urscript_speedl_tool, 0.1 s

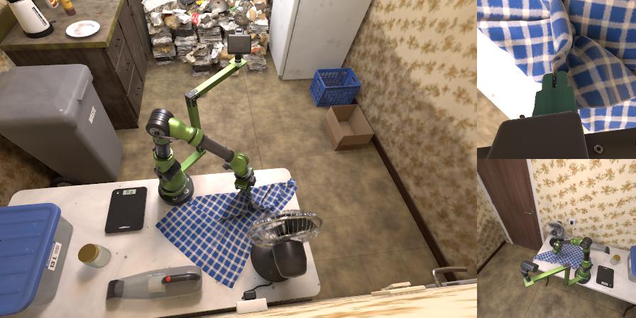R 68 946 453, 20 98 -5, -38 3 -92, 2. Camera 1819, 2 84 55, 100 -3 0

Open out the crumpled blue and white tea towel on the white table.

speedl(in_tool([-0.059, -0.195, -0.053, -0.07, -0.21, -0.18]), a=5)
rq_move(255)
